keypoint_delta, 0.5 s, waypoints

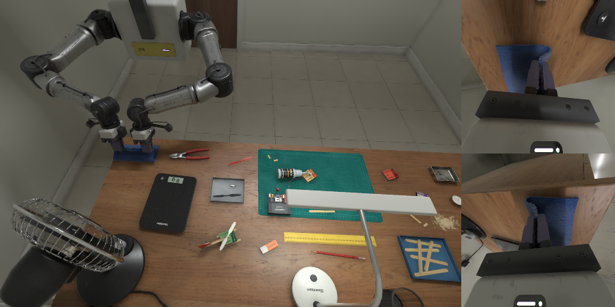R -473 753 543, -2 94 -34, 7 35 94, 4. L -350 754 536, -2 94 -35, -6 -35 -94, 4. Base. Camera 811, -1 83 56, 100 1 0

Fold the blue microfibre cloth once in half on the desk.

R501507519499490483497490473 L501507521498490483498490473 B500500500
